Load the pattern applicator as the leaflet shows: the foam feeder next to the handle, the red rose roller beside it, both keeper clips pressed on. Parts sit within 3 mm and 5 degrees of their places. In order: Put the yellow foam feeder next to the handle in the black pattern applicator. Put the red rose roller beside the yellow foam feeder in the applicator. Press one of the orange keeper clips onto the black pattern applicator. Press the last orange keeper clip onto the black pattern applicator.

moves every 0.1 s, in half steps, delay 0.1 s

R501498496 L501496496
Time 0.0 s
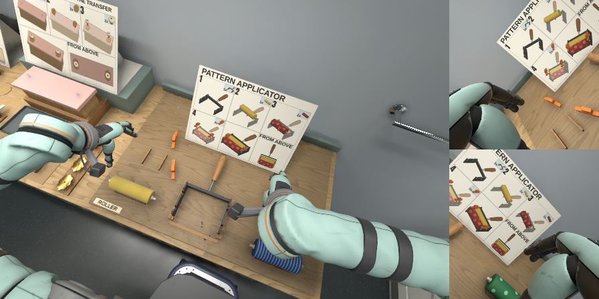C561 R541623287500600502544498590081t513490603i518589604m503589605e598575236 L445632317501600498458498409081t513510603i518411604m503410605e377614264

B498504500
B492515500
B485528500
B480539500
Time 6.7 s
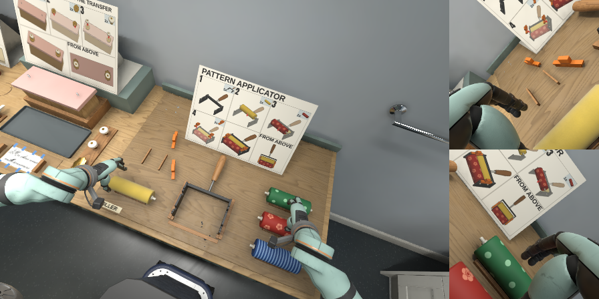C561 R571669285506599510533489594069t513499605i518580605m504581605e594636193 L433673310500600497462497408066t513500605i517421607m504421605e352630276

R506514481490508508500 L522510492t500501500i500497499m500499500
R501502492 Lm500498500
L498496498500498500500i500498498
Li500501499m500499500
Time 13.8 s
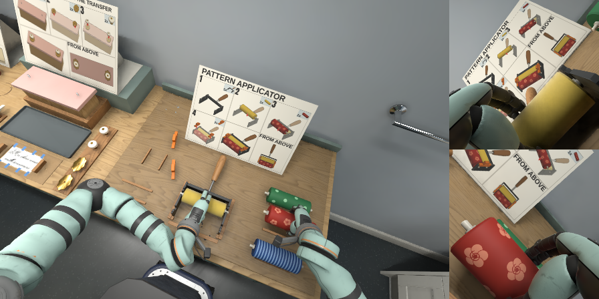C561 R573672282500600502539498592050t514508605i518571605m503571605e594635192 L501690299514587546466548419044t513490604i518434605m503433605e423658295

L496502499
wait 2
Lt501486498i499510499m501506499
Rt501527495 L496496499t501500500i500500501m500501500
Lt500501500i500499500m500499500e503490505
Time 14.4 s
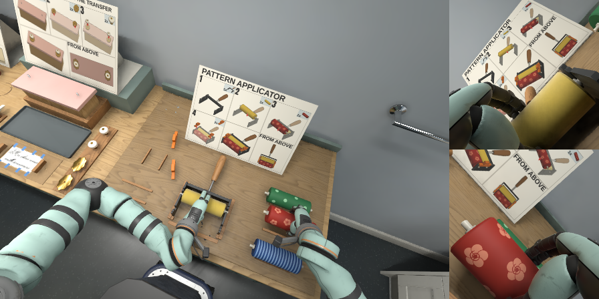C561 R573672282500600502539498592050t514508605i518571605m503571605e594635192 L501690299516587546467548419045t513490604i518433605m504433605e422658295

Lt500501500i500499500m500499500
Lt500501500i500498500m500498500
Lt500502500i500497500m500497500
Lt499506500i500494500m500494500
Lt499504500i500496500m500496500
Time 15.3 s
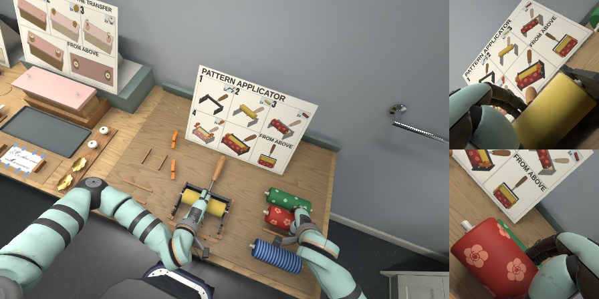C561 R573672282500600502539498592050t514508605i518570605m503571605e594635192 L500689298516587546467548419057t513496604i518426606m504426605e422658295

R451494503504500499500 L490448498497508504500
R426492507507500497500 L489450504495520505500e479440535
R407492509509500496500 L488458510494530509500t500497500i500502500m500503500e469408549
R399492508509500496500 L487464518492532513500t500495500i500508500m500505500
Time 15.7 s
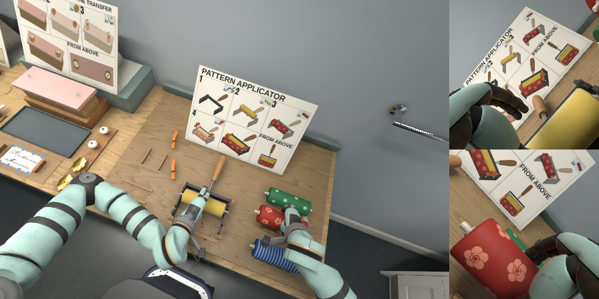C561 R564671283501600505539495592050t512508605i518570605m503571605e593638197 L499680298517589542459546421057t513495604i517426606m504426605e419652299

R397492505509500498500 L485470524490534512500t500495500i500509500m500505500
R397492505511500498500 L481472535490534512500t500495500i500504500m500505500
R395492505511500496500 L477474547492534513500t500495500i500503500m500505500
R395494507509500496500 L470482564492536513500t500496500
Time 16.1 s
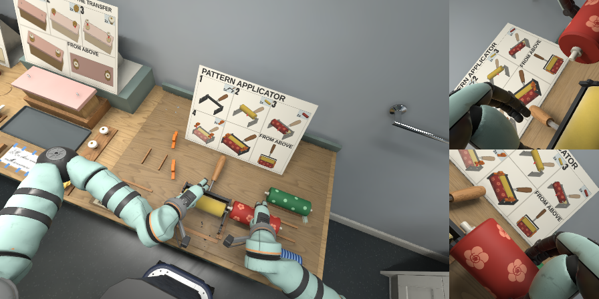C561 R542670285504599513539487591050t512508605i518570605m503571605e586644212 L496674303518593532436536432045t513490604i517434606m504432605e408631306

R397496507509498498500 L463490577490536512500t500499500i500502500m500501500
R399498508509498498500 L462494583490534510500t500495499i500505499m500502499e431434487
R403500506509500498500 L462494584490534510500t500499500i500501500m500501500
R412504504509500498500 L460494582492536513500t500499500i500499500
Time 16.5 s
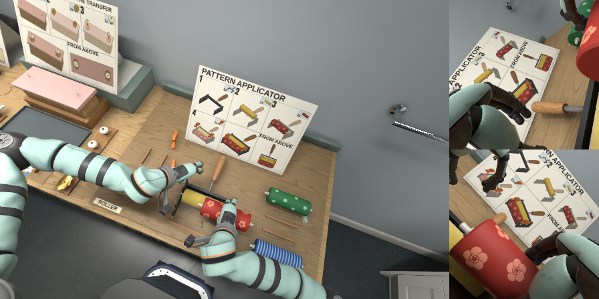C561 R519670287507598520538479590050t512508605i518570605m503571605e572651229 L489672319516596521417524449038t513486604i517437605m504435605e392616305

R426508503509500498500 L461494578492534513500
R447508500506500499500 L463496577492530511500e513452498
R468506498504500499500t503527494m501491498 L470496574494528509500e513498505
R482504497 L474500573494530511500
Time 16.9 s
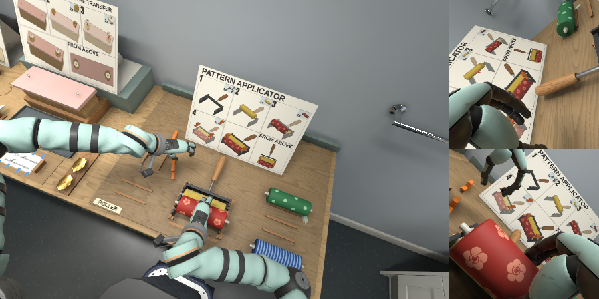C561 R503672289509596525538473588050t512508605i518570605m503571605e557657238 L480672337511599511405513471037t513485604i517436605m504436605e389603303

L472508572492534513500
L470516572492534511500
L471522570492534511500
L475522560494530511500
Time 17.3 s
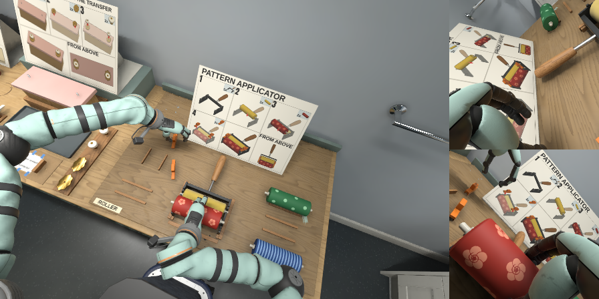C561 R500673289509596526538472588050t513508604i518570605m504571605e554658239 L473674354504600503400504494037t513485604i517436605m504436605e394614306

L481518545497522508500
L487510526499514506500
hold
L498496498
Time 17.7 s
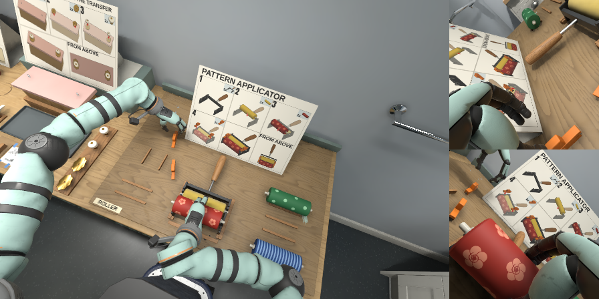C561 R500673289509596526538472588050t513508604i518570605m504571605e554658239 L468679365499600498401499512037t513485604i517436605m504436605e409622308

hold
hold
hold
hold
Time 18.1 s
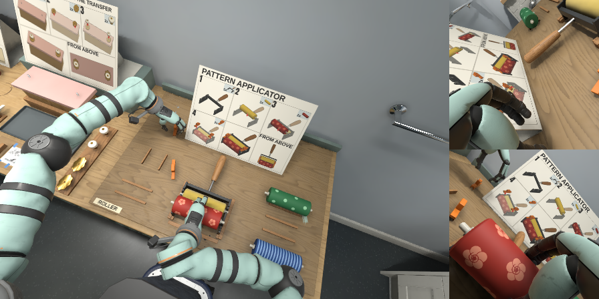C561 R500673289509596526538472588050t513508604i518570605m504571605e554658239 L468679366498600499401498512037t513485604i517436605m504436605e410622308

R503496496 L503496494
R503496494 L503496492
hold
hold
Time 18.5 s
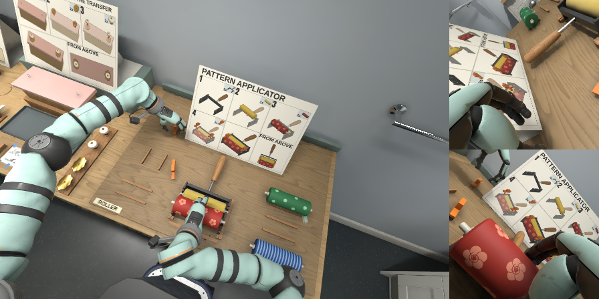C561 R501673289509596526538472588050t513508604i518570605m504571605e555658238 L469679365498600499401498512037t513485604i517436605m504436605e410622308

L501496496
hold
R501496494 B501501500
R500496490 B503502500
R501496486t503528495 B505502500
R501496484 B507503500
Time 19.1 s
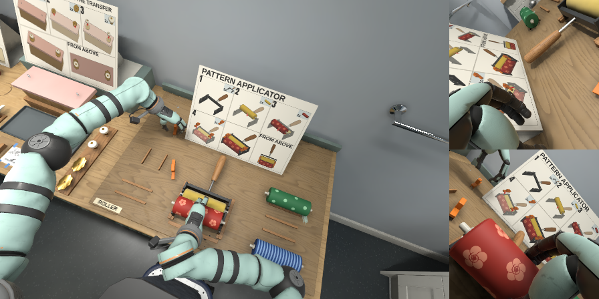C561 R501673288509596526538472588050t513508604i518570605m504571605e555658239 L469679366498600499401498512037t513485604i517436605m504436605e409622309

R502496480 B508504500
R500496476 B510505500
R499496471 B511506500
R499496471 B511506500
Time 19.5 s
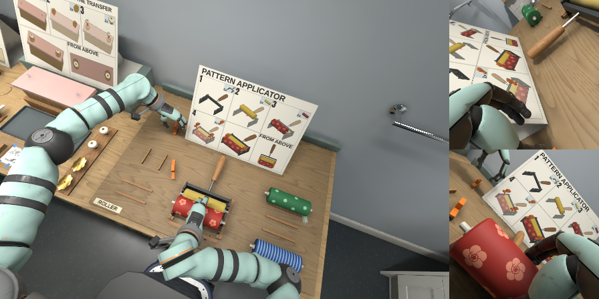C561 R501673288509596526538472588050t513508604i518570605m504571605e554662240 L469679370498600499401498512037t513485604i517436605m504436605e410622313

R501496474e487532473 B511505500
R501496474e466558453 B511505500
R501496474e455566447 B510505500
R500496476e463548459 B509505500
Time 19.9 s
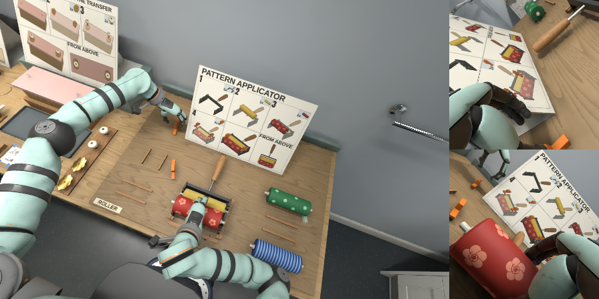C561 R501673289509596526538473588050t514508604i518570605m504571605e548672238 L468679376498600499401498512037t513485604i517436605m504436605e409622318

R502496480e479528472 B507504500
R501496486e489516482 B506503500
R500496488e496508491
Re500500498
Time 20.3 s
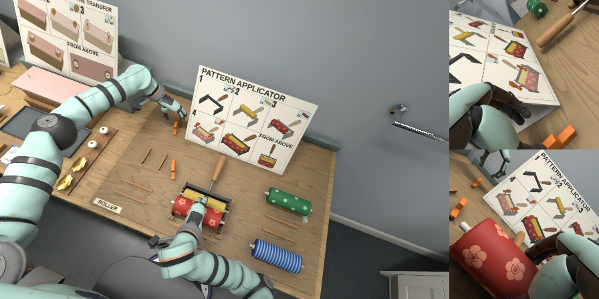C561 R500673289509596526538472588050t514508604i518570605m504571605e541681234 L468679379498600499401498512037t513485604i517436605m504436605e409622322

Le508512499
L501494494500500500500
hold
hold
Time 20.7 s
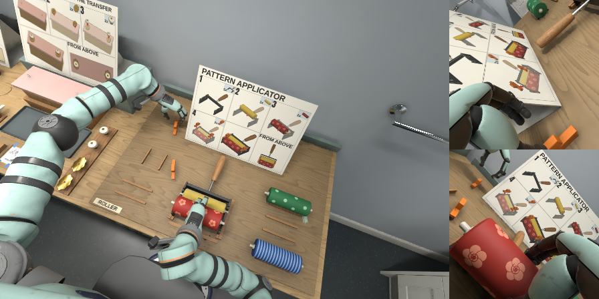C561 R501673288509596526538472588050t514508604i518570605m504571605e541681233 L468679379498600499401498512037t513485604i517436605m504436605e409623322

hold
hold
hold
R500506490512500490500 L500520502t500498500i500503500m500503500
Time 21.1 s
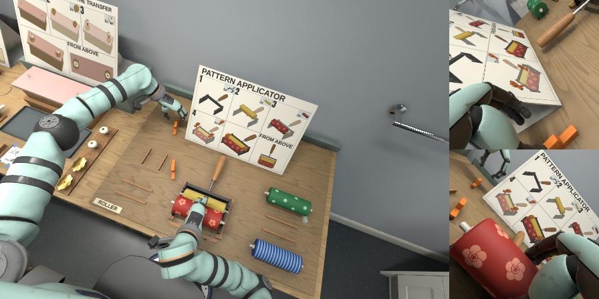C561 R501673289509596526538472588050t514508604i518570605m504571605e541681233 L468679379498600499401498512037t513485604i517436605m504436605e410623322

R501516484522500480500e542482504 L501546508502498500500t500495500i500505500m500505500e538542495
R500518488526500478500e536484505 L503554505i500505500m500505500e538546493
R499514492526498480500e531482508 L500548498t500496500i500505500m500505500e532536492
R499514494526496482500e527482507 L499528496t500496500i500505500m500505500e521522494
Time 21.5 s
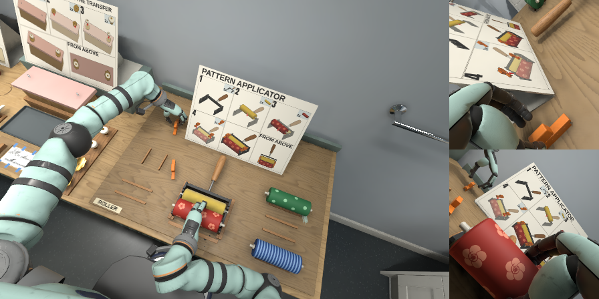C561 R501676287522588541533453582050t514508604i518570605m504571605e547678234 L468689381498600499401498512028t513481604i517441605m504441605e415629321

R497516493523496484500e521486506 L499508496i500505500m500505500e514508499
R499516496514498490500e512494502 Lt500496500i500505500m500505500
R498516498505500497500e505500497 L501496496500500500500t500496500i500505500m500505500
R498514498e499504496 Lt500496500i500506500m500505500
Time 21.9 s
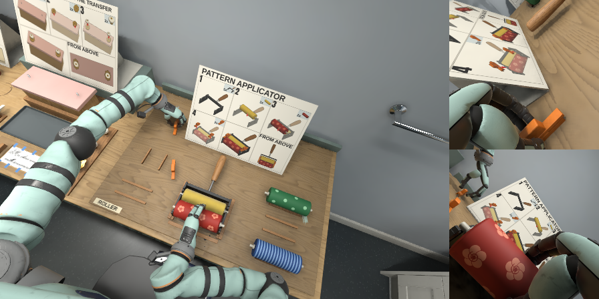C561 R500679287529579554526439575050t514508604i518570605m504571605e551676235 L468692381498600499401498512018t513477604i517447605m504447605e416632320

R496510499e497504495 L501494494t500496500i500506500m500505500
R496510499e497504495 L499484494t500496500i500506500m500505500
R498510498e501502494 L499468494t500496500i500506500m500505500
R499512496501500506500e508500491 L499452496t500499499i500502499m500501499
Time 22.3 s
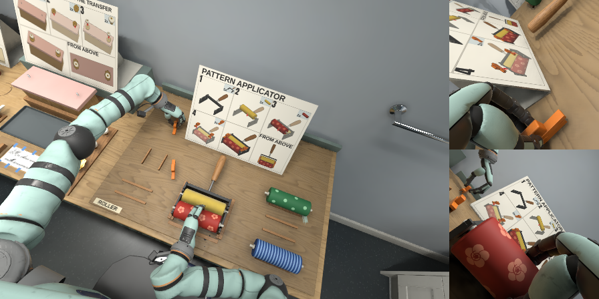C561 R500683287530579554526439575050t514508604i517570605m504571605e550677233 L468690381498600499401498512009t513474605i517453606m504452606e416632321

R501512496504500511500e514498490 L498440498t500494498i500504498m500501499
R503512496506500513500t500528495m500492499 L499446496t501489497i500506497m500502498
R503510496504500511500 L501458496t501487496i500507497m500503498
L499476496
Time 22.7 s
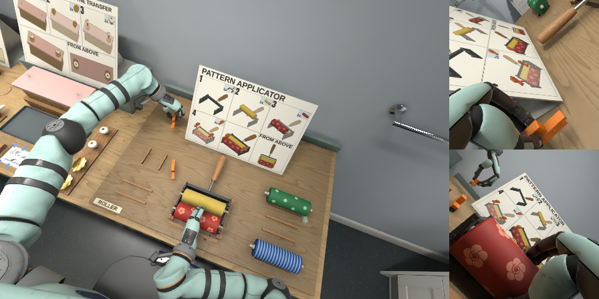C561 R500686287524580556531439573050t513508604i518570605m504571605e552678231 L468679381498600499401498512008t513473604i518454606m504453605e412626321

R503498496 L499490496t501489497i499508497m500504499
L501496496
hold
hold
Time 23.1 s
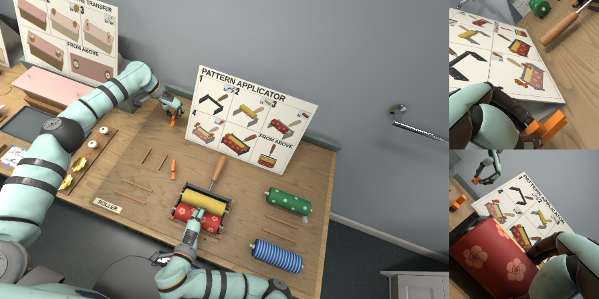C561 R500687286523580556532440573050t513508604i518570605m504571605e553677230 L468678381498600499401498512007t513473604i518454606m504453606e412625322

hold
Rt501514499i500491500m500496500 L505490474500502500500
R499496496t500499500i500499500m500499500 L507486449500504500500
R499496496i500501500m500501500 L510482427500506500500
Rt500499500i500501500m500502500 L513476409500508500500
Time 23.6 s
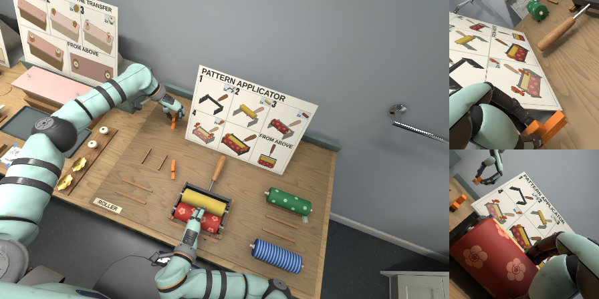C561 R500687286523580556532440573052t513507605i518571606m504572606e553678230 L469677376498600499401498513007t513473604i518454606m504453606e405625321

Rt500499500i500502500m500502500 L512476403500510500500e445480492
Rt500498500i500503500m500503500 L512478403498510500500e453480489
Rt500494500i500506500m500505500 L512482403498510500500e465484491
R500496498t500496500i500504500m500503500 L512482403498510500500
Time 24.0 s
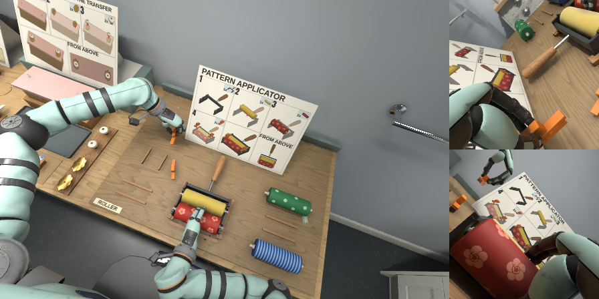C561 R500687286523580556532440573057t513505604i518574605m504574605e553678230 L472673356498600500402498519007t513473604i518454606m504453606e392621319

R499486494t500498500i500501500 L512486403498510500500
R498474489 L512492401498510500500
R500460488498500502500 L515494399498510500500
R504450489491500504500e491506496 L515494399498510500500
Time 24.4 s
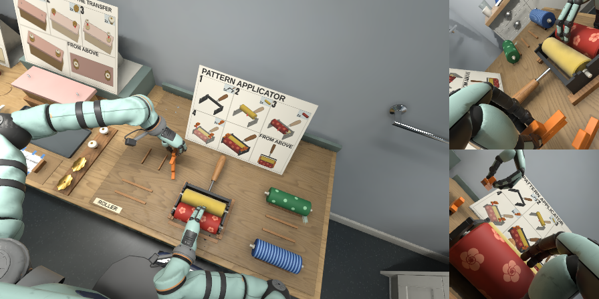C561 R500684285523580556532440573063t513501605i518577605m504577605e552679230 L474671335498600500403498526007t513473604i518454606m504453606e386618317

R511452494482500509500t500501500 L515496399498510500500
R518456499473500513500 L514500405498510500500
R526460505467500514500e446536472 L514506415498508500500
R535464510467500512500e429538475 L511512427498508500500
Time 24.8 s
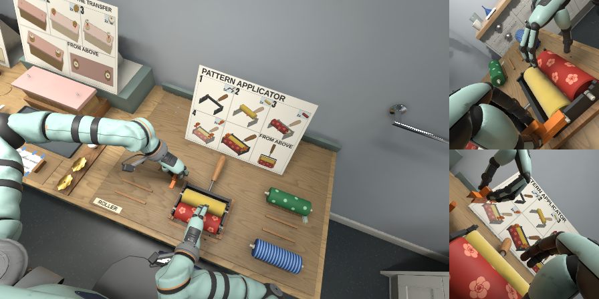C561 R502675284517588544535453581063t513502605i518577606m504577605e548682227 L477671314498600500406498533007t513473604i518454606m504453606e385616317

R552470514473500511500e454520487 L506514444
R570474517480500509500 L505512464500504500500
R587484522485500505500 L504506480
R601494525489500502500e567480498
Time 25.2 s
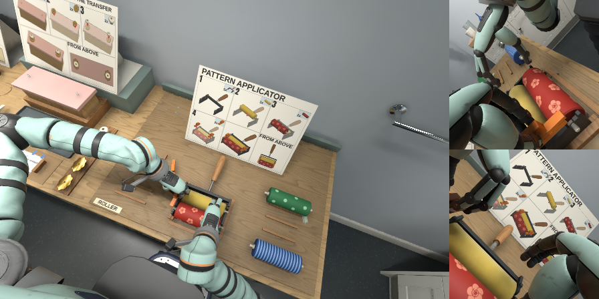C561 R513669287508597524538475589063t513502605i518577606m504577605e537687223 L479674302498600500407498537007t513473604i518454606m504453606e388618318

R605494524491502502500e586470496
R604494523491502502500
R603496525491500502500
R603496525491500502500
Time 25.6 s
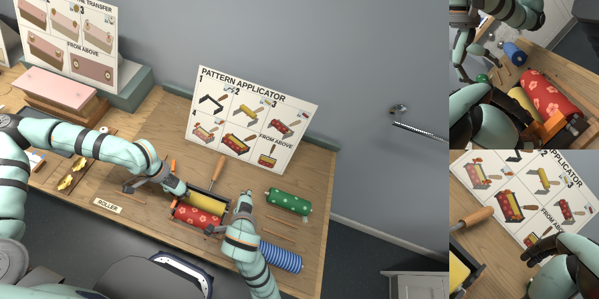C561 R536669293505599515538484591063t513502605i518577606m504577605e552682222 L479674301498600500407498537007t513473604i518454606m504453606e388619318

R601494527491502502500
R598494528491502502500
R597494528493500503500
R593496525493500503500
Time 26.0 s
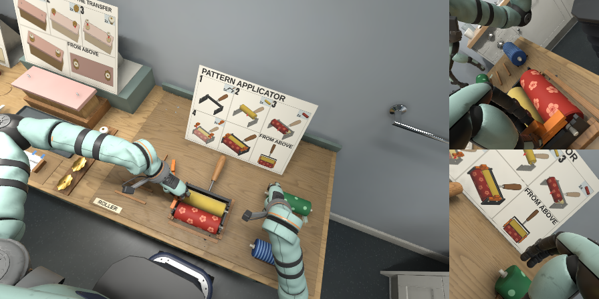C561 R558669299502600507539492592063t513502605i518577606m504577605e565674221 L479674301498600500407498537007t513473604i518454606m504453606e388619318

R574496518494500501500
R549496511496500501500
R524496504
hold
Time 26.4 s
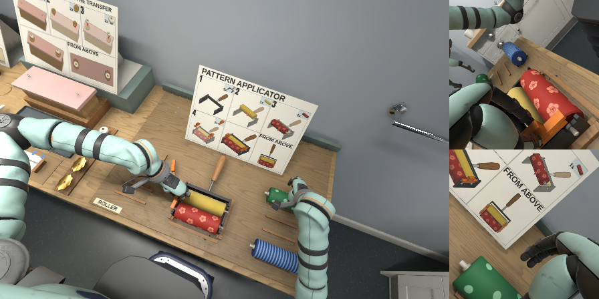C561 R575668304499600502539498592063t513502605i518577606m504577605e571668222 L480674301498600500407498537007t513473604i518454606m504453606e388619318

hold
hold
hold
hold
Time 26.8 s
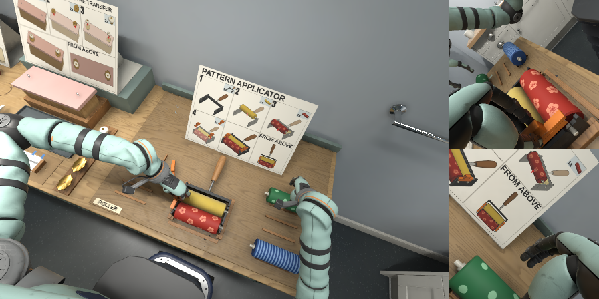C561 R576669304500600502539498592063t513502605i518577606m504577605e571668222 L479674301498600500407498537007t513473604i518454606m504453606e388619318

R498498500 L498498500
hold
L498498500
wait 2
R498496498 L499502496498498498500
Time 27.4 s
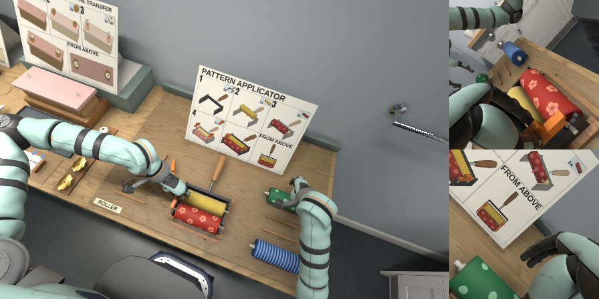C561 R576669304500600502539498592063t513502605i518577606m504577605e571668222 L479674302498600500407498537007t513473604i518454606m504453606e388619318

L497506493499496496500
L497510495499496496500
L498514498
L501514496
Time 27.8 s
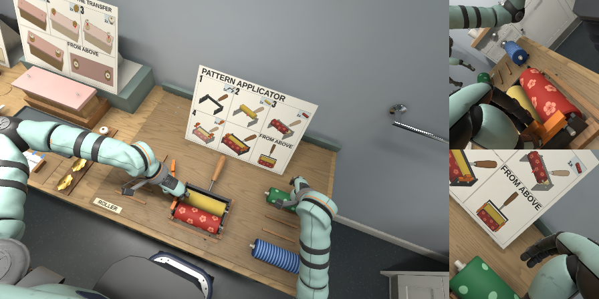C561 R576669304500600502539498592063t513502605i518577606m504577605e571668222 L479677301500600499406501535007t513473604i518454606m504453606e386620317

L501514496
L500514498
L498512500
L498506498t502488496m500504497
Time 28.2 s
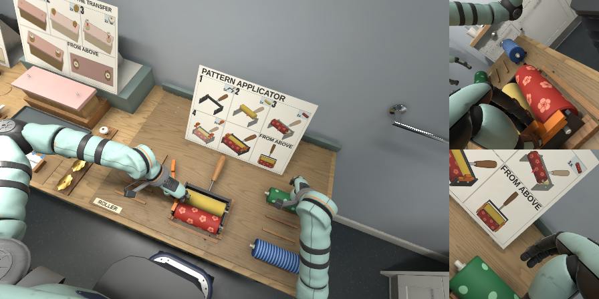C561 R576669304500600502539498592063t513502605i518577606m504577605e571668222 L479680301500600499406501535007t513473604i518454606m504453606e387623317

hold
L498498498
hold
Lt501492498i499506498m500503499
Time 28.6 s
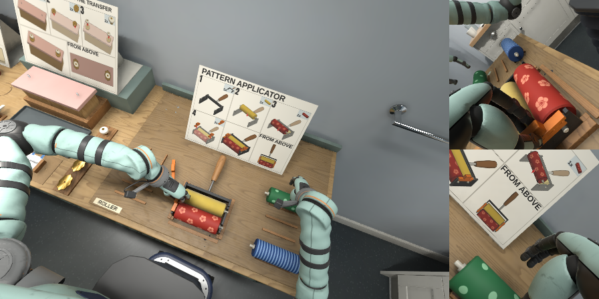C561 R576669304500600502539498592063t513502605i518577606m504577605e571668222 L479681301500600499406501535007t513473604i518454606m503453605e387624317

L500498498t500497499i500502499m500501499
L500500498t500501500i500499500m500499500
Lt500501500m500499500
Lt500502500i500498500m500498500
